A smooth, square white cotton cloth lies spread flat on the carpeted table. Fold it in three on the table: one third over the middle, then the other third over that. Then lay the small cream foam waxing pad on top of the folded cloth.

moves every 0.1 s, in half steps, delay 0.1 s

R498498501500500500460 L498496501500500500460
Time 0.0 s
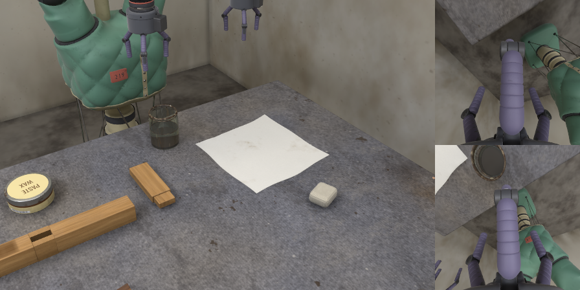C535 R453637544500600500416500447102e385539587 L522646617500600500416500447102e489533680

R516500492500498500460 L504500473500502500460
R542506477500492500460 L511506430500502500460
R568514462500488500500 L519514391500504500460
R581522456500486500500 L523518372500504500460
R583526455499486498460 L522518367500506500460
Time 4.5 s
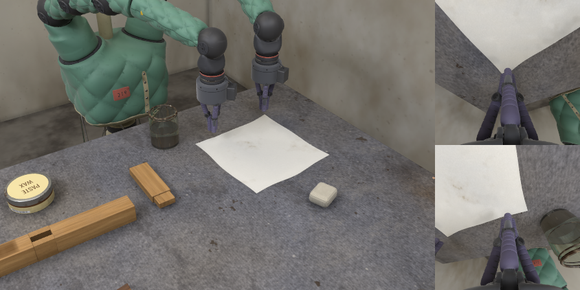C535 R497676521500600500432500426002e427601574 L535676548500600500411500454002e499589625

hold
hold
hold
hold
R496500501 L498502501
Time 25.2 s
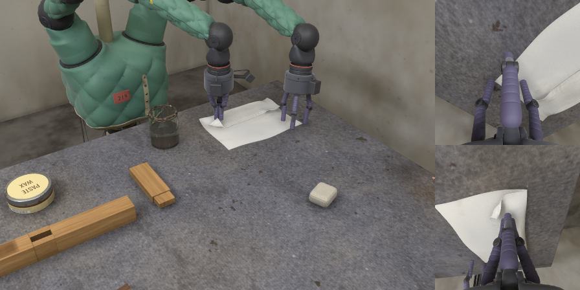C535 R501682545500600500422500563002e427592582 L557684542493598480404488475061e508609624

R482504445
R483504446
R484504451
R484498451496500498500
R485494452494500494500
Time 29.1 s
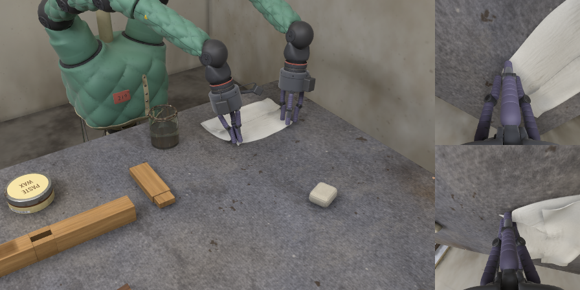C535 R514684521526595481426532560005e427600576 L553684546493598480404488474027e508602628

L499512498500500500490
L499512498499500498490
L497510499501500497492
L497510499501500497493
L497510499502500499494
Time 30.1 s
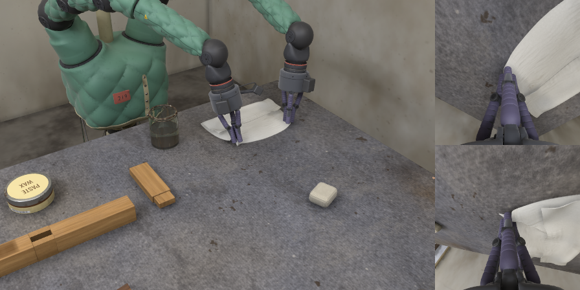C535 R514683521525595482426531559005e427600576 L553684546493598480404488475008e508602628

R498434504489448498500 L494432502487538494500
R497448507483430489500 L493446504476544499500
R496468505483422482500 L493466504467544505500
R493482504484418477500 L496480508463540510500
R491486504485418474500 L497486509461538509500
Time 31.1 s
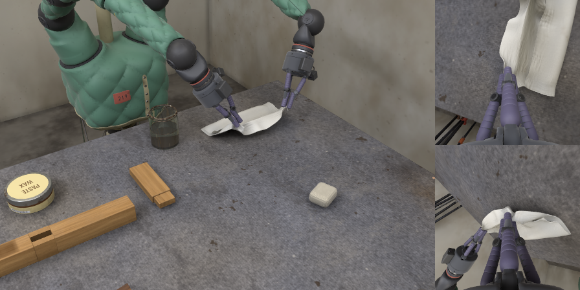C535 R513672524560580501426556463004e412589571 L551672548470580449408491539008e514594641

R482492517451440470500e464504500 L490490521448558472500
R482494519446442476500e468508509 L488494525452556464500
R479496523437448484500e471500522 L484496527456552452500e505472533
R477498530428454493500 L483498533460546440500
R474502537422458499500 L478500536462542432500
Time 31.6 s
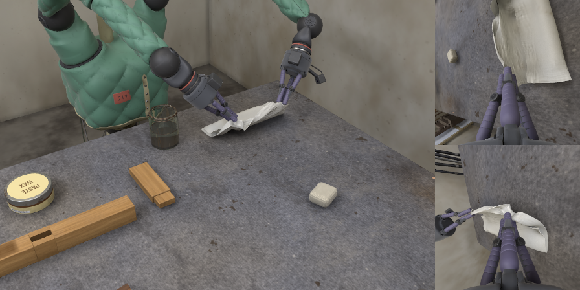C535 R510672528572569500460541418004e404587573 L548672552465569437435530569008e516592648

R477504534435466503500 L482502534470534441500
R484502523459480503500 L487500523482520462500
hold
hold
hold
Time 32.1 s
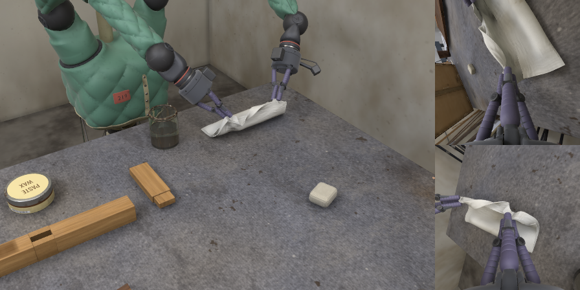C535 R507672533573567489477509403004e400584579 L545672557474567431462559571008e514583655

hold
R489498505491496508500 L496496508503504486500
R482500509481492518500 L492500513505508475500
R477502513475490524500 L487502516507510467500
R477502516476490525500 L484504520509510467500
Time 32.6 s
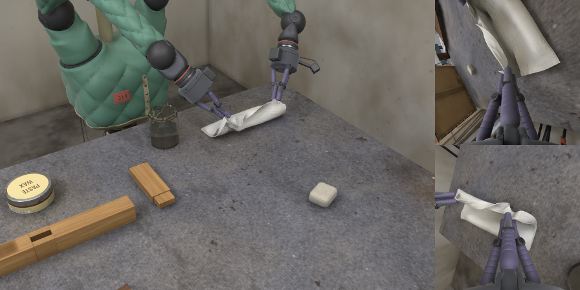C535 R506673534569571487480502402004e400582579 L545673558478570433469561573006e513582656

R478506517481492525500 L487504521512508471500
R478508517484492523500 L487506521514508474490
R476510518487494523500 L486510522516506477500
R473514520493498526500 L482516527521502481500
R471518524500502529500 L481518532524498486500
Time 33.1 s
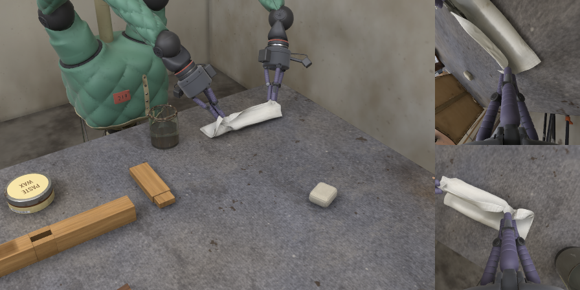C535 R501675538556581481487486402004e402576582 L542676563490581442486557581006e507575657

R472522526503508527500 L483520533525492491500
R475522524504512521500 L487520528520490494500
R483514514 L492512517514492496500
L497504509
R493500500501502504500
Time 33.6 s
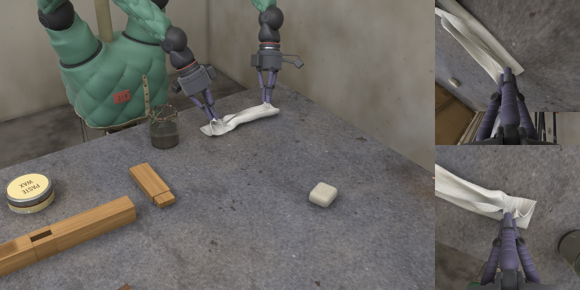C535 R498679542544588480484486402004e404576584 L539680567496588453485546587006e505573657

R494500502
L499496503500498500500
hold
hold
R496498498 L501494502
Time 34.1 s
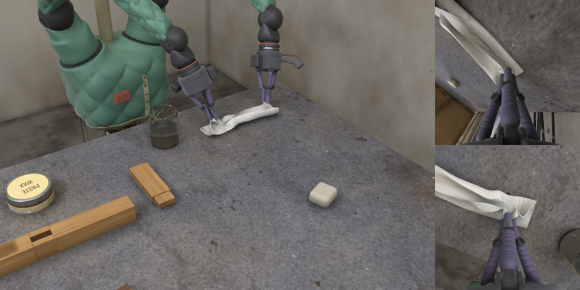C535 R497680543543588480484486402004e405576584 L539680567496588453484546587006e505573657

R500496493 L507494496
R504496485 L511492488
R507496478 L514494481
R509500474 L514496478
R509502477 L513500479
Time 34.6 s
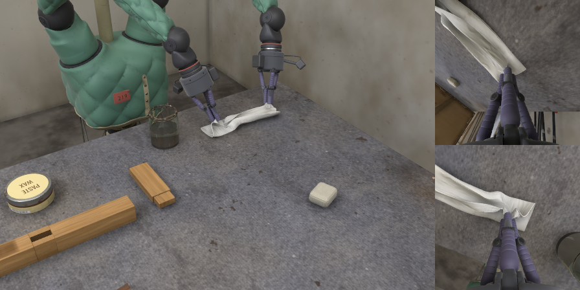C535 R499679540543588480484486402004e406577583 L540680565496588453484546587006e506574655

R507506481 L512502482
R503504486 L509502489
hold
L503496501
hold
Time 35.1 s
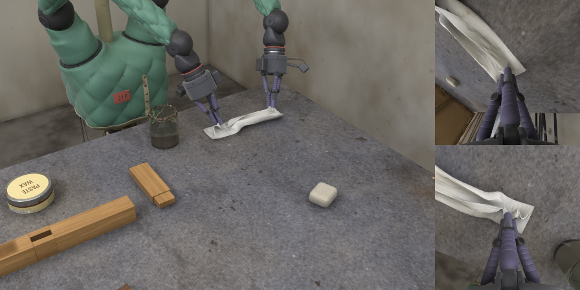C535 R501680537543588480484486402004e408580582 L542681562496588453484546587006e507577653

hold
R496500498500500500540 L501496502502500499539
hold
hold
hold
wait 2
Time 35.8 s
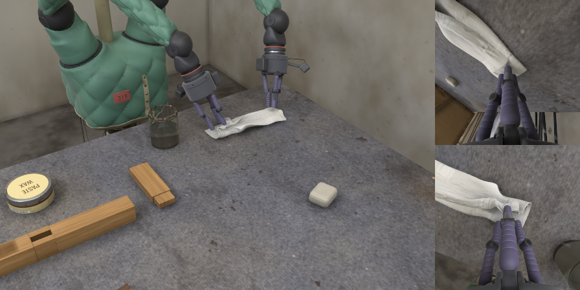C535 R501681537543588481484486402040e408580582 L543681562496588453484546588018e507577653

hold
hold
R497492502501500502500 L497494502
R492486503502500506500 L497488507504500499500
R488484503505500511500 L499486510512500499500
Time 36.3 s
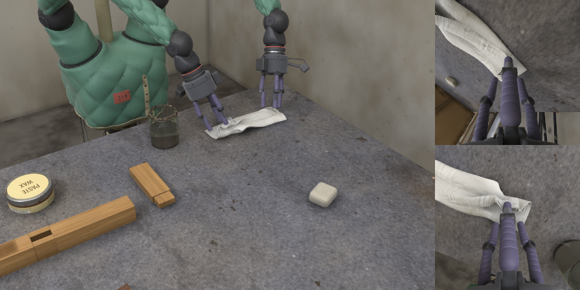C535 R501680537542589481484486402044e408580582 L543681562496588454484545588045e507577653

R482488505508500519500 L503488515521500498500
R477486506512500526500 L502486518528500498500
R477476506516500531500 L503474519534500497500
R479458509516500535500 L502456521538500496500
R483444514516500535500 L496442522540500495500
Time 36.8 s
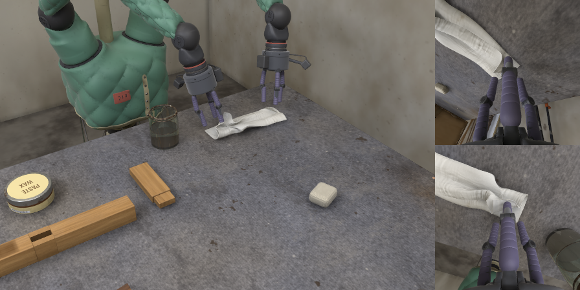C535 R497677538527596488486491401044e410580582 L544677566497595470485530594045e506576650

R487448516513500530500 L492448517534500497500
R491466511 L493464512522500497500
hold
hold
hold
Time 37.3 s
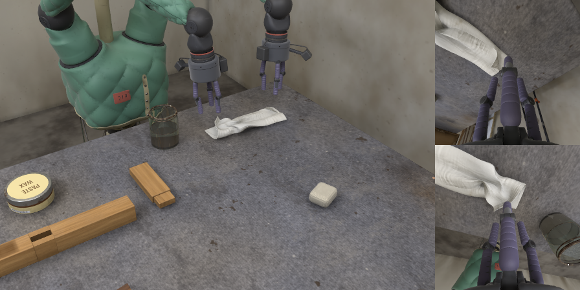C535 R495670540511599494487496401044e415580583 L543670568499599488485512598045e503575646

hold
hold
hold
L497498499
hold
L497496499
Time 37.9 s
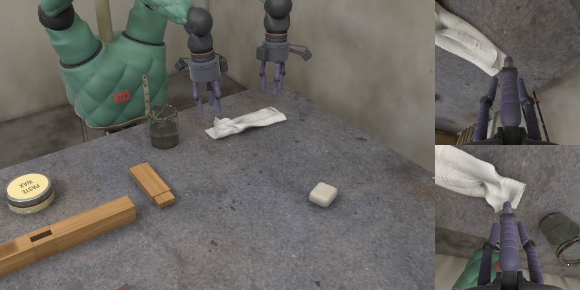C535 R495670540511599494487496401044e415580583 L543670568499599488485512598045e503575646

hold
hold
R517500503507500500460 L486498468502500506460
R537504504512500499460 L478504438502500511460
R555510504516500499460 L471516409504500517460
R563514504516500499500 L474526407504500517500
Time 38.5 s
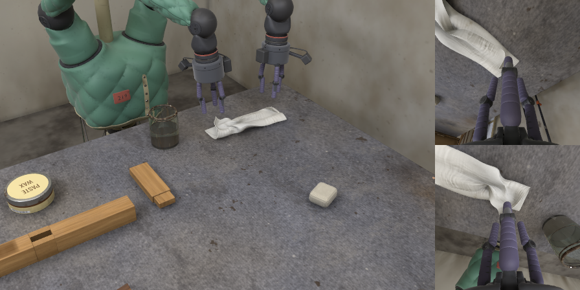C535 R499670540511599498487500401044e417583582 L541670562495599489485510598044e503578642

R555516504513500498500 L480538430503500515461
R541518504511498498464 L487548458501500512500
R522520500 L494550484
R507522496 L497546495
R493524490 L497534499
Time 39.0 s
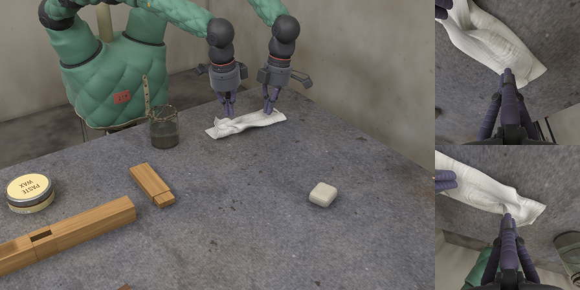C535 R509675540511599507488508401002e428595580 L539680550485599491484507599002e504594628

R484524487 L496524501
R479526483 L498512501
R477526479 L498504501
R475524476
R472522473
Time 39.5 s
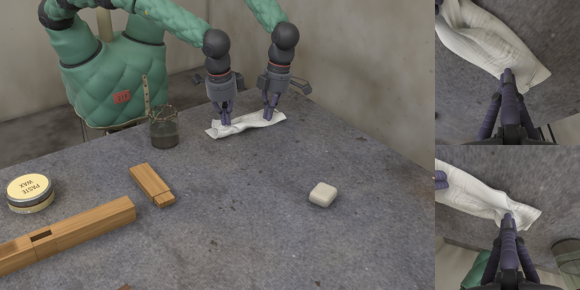C535 R506681537512599507488509401002e427598578 L539684550486598490484507598002e505596628

R474514472
R473508470
R472504473
R473500474
R479500483
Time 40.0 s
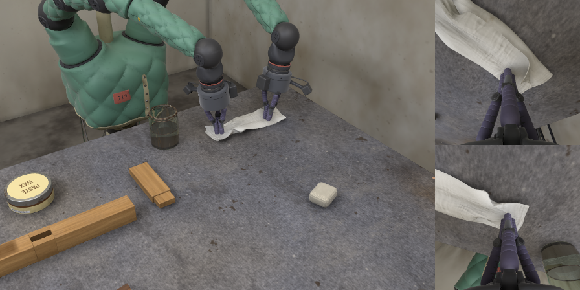C535 R501684531512599507488509401002e424600575 L538684550485598490484507598002e505596628

hold
R494498499
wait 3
R497500499
R496502498
R493504493
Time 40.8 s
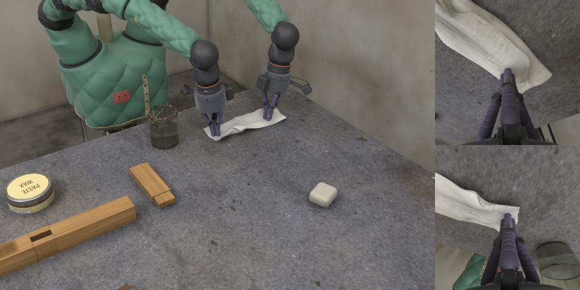C535 R499684529512599507488509401002e423600574 L538684550485598490484507598002e505596628

R488502489
R486502486
R483502485
hold
R491500494 L499502503
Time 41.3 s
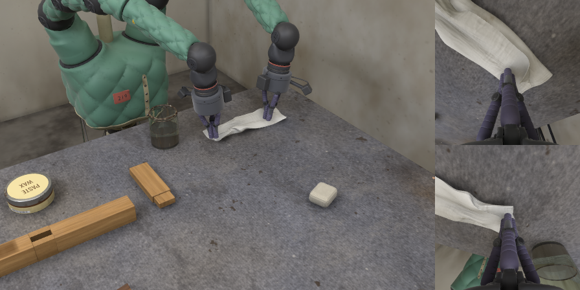C535 R497684527512599507488509401002e422600572 L538684550485598490484507598002e505596628

L499494506503500498500
L502488511504500495500
L507488524506500491500
L509488539507502488500
L512494550507500488500
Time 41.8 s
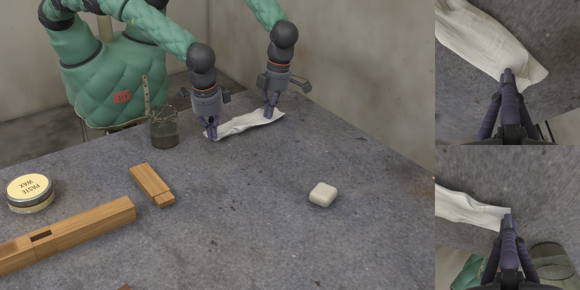C535 R497685526512599507488509401002e422600572 L539683552488599493484506599002e505595628

L515500555507500488500
L515504555
L515502555
L514498553
L513492552
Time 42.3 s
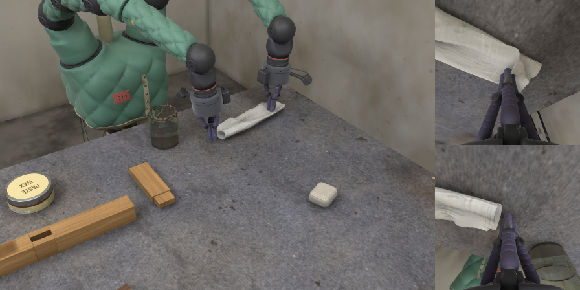C535 R497685526512599507488509401002e421600572 L543684564494600496485503599002e506587637

L514474546
L512458540
L508460526
hold
hold
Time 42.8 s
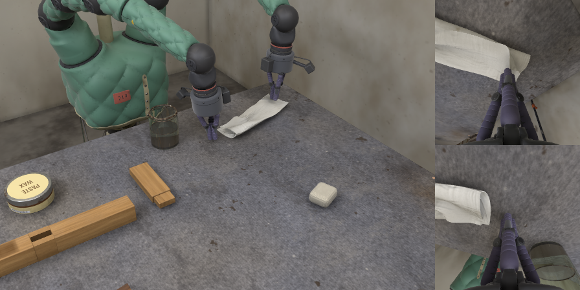C535 R497685526512599507488509401002e421600572 L546678572494600496485503599002e506582642

hold
hold
hold
R496474501499500503538 L491490494498500501500
R499452503497500507500 L484484484494500502500
R516432513494500509500 L472484473492500503500
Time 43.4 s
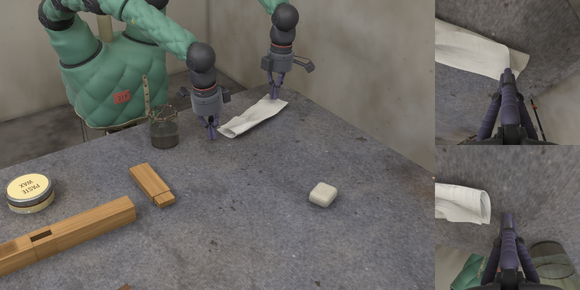C535 R497683526511599507488508401002e422600572 L545678571494600496485503599002e506582643

R535434532492500510500 L461490466489500502500
R563456554492500513500 L453500466489500502500
R578484566492500513500 L453508469488500503500
R574516564493500512500 L455516475491500504500
R555536550496500508500 L458520480492500503500
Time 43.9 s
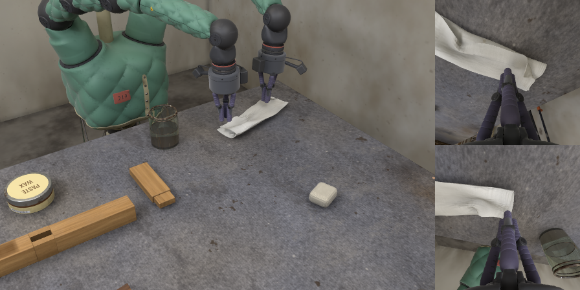C535 R508674535502600501487502401018e431601579 L537678564492599488485511598002e504580642

R529544529 L466520489
R510544515 L475518495
R501534504 L488516501498500501500
R497528502 L496512505
R492526503 L506510513
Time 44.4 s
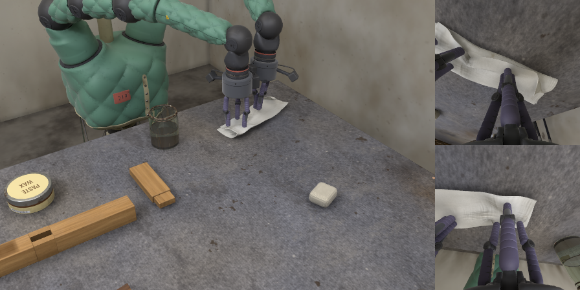C535 R515681539501600499487500401040e438610584 L532682562491598485485513598002e503580640

L513506520
R494502502 L522500533
L528496546
L534496554
R494502502 L536498558
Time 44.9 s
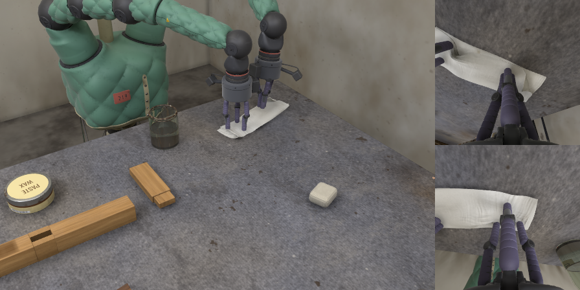C535 R514684539500600500487500401040e438611583 L536684568490598485485513598002e505580644

L533498557
L530498557
L529496555
L527492554
L525476548
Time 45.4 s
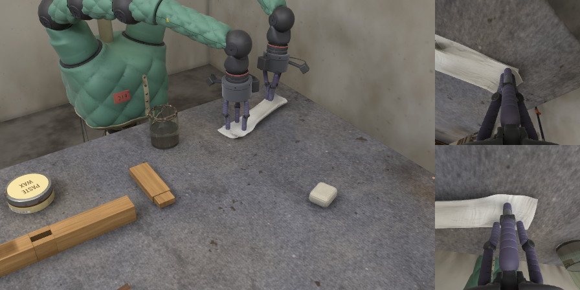C535 R514684540501600500487500401040e438611583 L543684580490598484485514598002e507578651

L522460541
L516462528
hold
hold
L497496499
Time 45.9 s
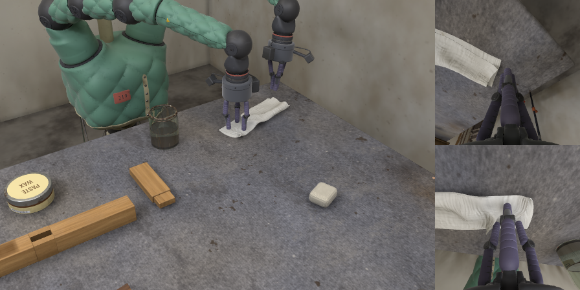C535 R514684540500600500487500401039e438611583 L547679586490598485484513598002e507575657

L497496499
hold
L492488488503500498536
L483472468507500496500
L468470437512500492500
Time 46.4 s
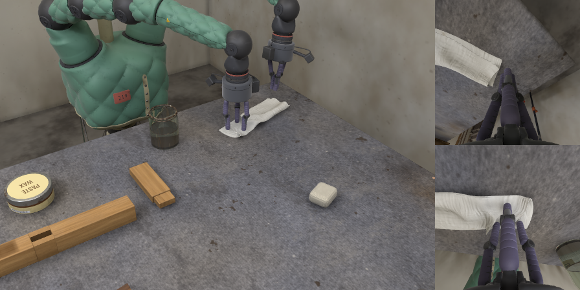C535 R514684540500600500487500401040e438611583 L547678585491599486485512598002e507575656

L455482407517500489500
L450504396518500488500
L454526406517500489500
L467536436512500489500
L481538464
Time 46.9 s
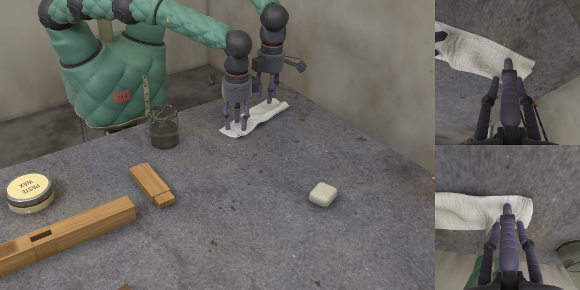C535 R514684539500600500487500401040e438611583 L539678566498600498485502599039e503580641

L490532485
R494498502 L495524496
R492498498 L497514499
R490496492
R486496486
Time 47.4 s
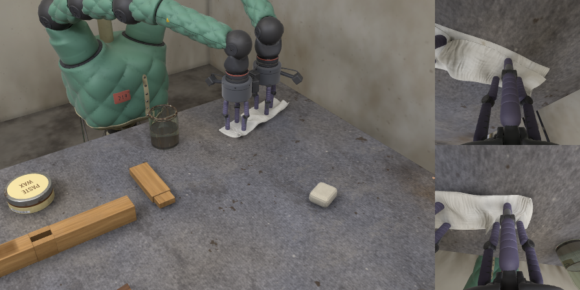C535 R514684539500600500487500401040e438611583 L537684563500600500485500599038e502585635

R483496478
R481496474
R481496474 L497502502
R482496476
R484494479
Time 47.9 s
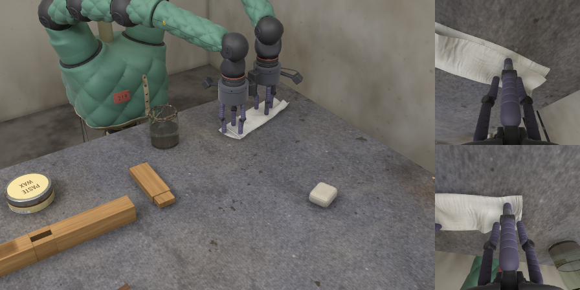C535 R511684534500600500487500401040e437612581 L537684563500600499485501599038e502585635

R487488484
R491478489
R492466496 L498496501
R492454498 L498488501
R490448499 L498470504
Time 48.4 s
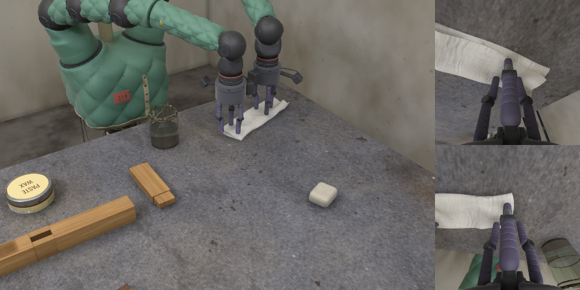C535 R509680531500600500487500401040e436612580 L537684563500600499485501599038e502585635

R487450499 L499446506
R487462502 L497440507
L496456505
R492492503
hold
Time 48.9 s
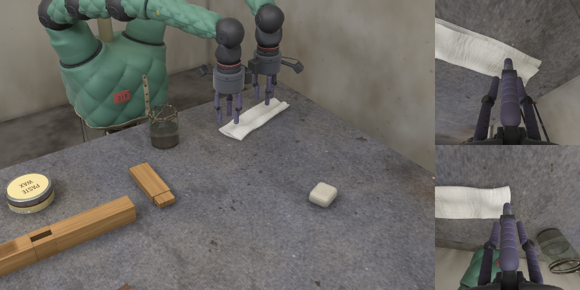C535 R508673531500600500487500401040e435608580 L537675564500600499485501599038e501581637

hold
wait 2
L498496501
R495496503
L500496500
hold
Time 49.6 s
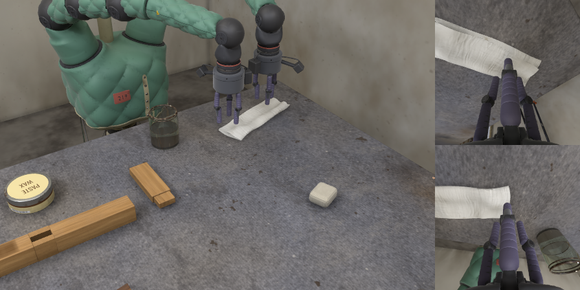C535 R508673531500600500487500401040e435607580 L537675564500600500485500599039e501581637

L498496501
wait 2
R489476481496482491540
R483456456494464480540
R461434427492444469540
R440428410489436462540
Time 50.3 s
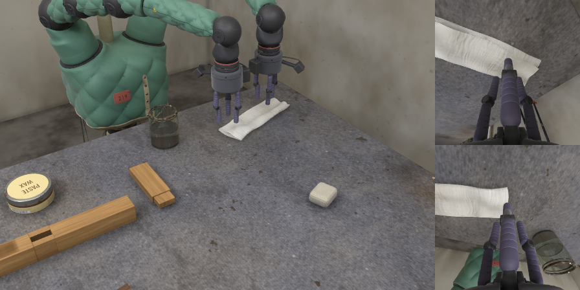C535 R507670528504600499496499400040e432603579 L538675564500600500485500599039e501581637

R419432400483434456539
R405442400475438454500
R392458406462442458500
R385470413448448462500
R377482423432454471500
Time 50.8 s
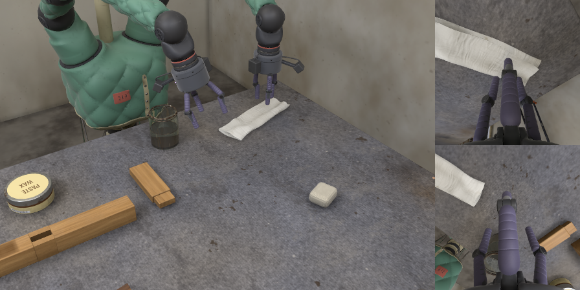C535 R491657507536593494538479410082e406585571 L537675564500600500485500599039e501581637

R372490431419458479500
R370500442411462492500
R374510452407466504500
R400514468421476512500
R435512481444484513500e466508520
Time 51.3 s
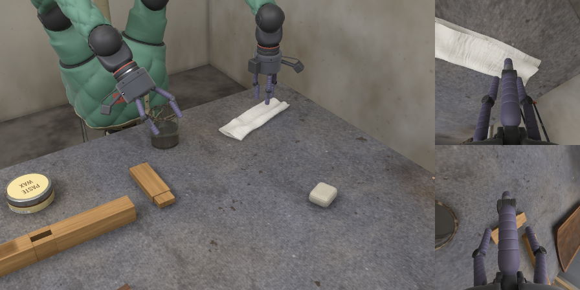C535 R462657492555571457558430458082e375571576 L537675564500600500485500599039e501581637

R463508491463490510500e487530528
R473508496472492509500e492550539
R473508499474494508500 L499496503
R473510499475494509500
R474512501475494509500
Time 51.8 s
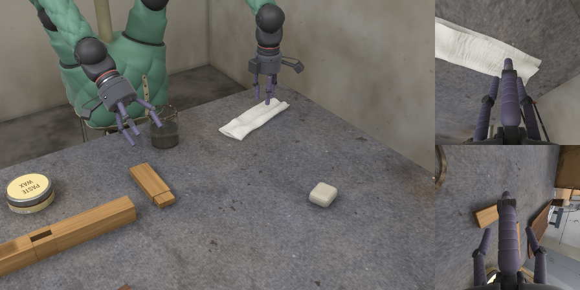C535 R454659490555562443565426482082e372576582 L537675564500600500485500599039e501581637

R477514501477494508500
R481514503479496509500
R486512504483496507500
R490512507484496508500
R490512507484496508500
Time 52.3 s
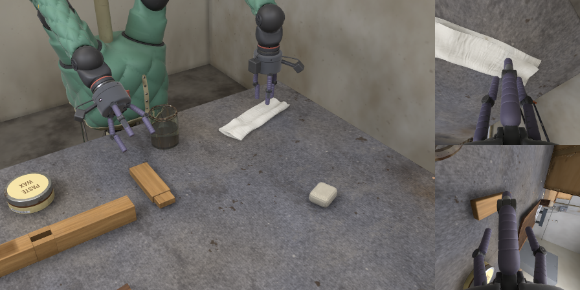C535 R450663489553554435570429498082e371591593 L537675564500600500485500599039e501581637

R492512506486494507500
R492510506486494507500e502530513
R491508504486496507500e501524512
R491510504484496508500e501516504
R489510505484496508500e498500497
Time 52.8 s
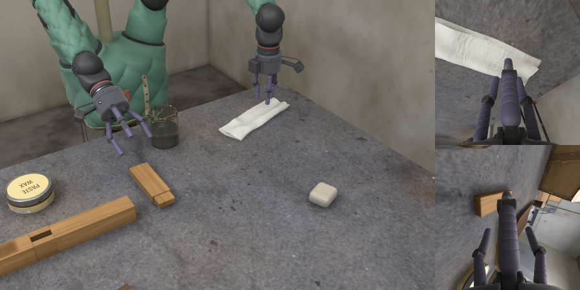C535 R448666490553550432574433508082e370597597 L537675564500600500485500599039e501581637

R489510505484496508500e499498491
R492520503476492514500e503504483
R501538497459484525500e512516468
R507546496454480528500e516520458
R506536498468486521500e512514468
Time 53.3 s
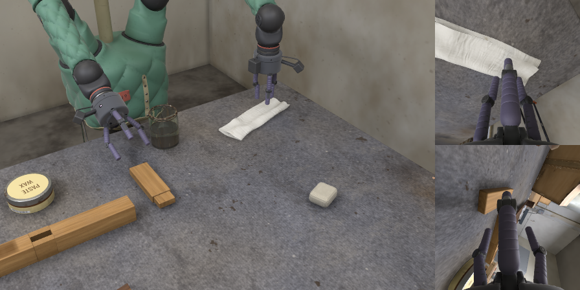C535 R447671490553542426580445526082e371598593 L537675564500600500485500599039e501581637

hold
hold
hold
hold
hold
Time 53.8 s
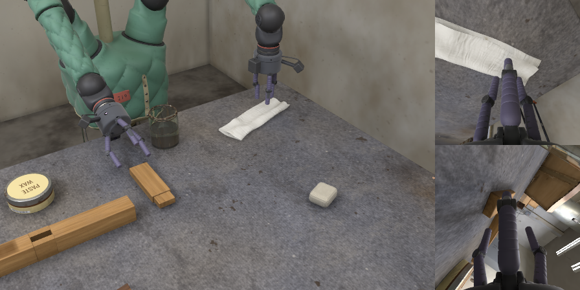C535 R448674490553538424582454534082e372598591 L537675564500600500485500599039e501581637

hold
R501496502
R503496501
R503496501498500501500
hold
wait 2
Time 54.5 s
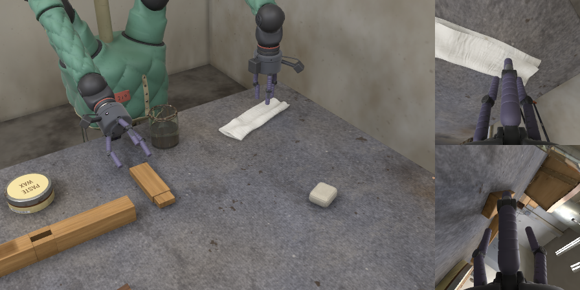C535 R448674490553538424582454535082e372599591 L537675564500600500485500599039e501581637

R508510490e512508478
R517524479e523516458
R519532475
R514528478
R507514488
hold
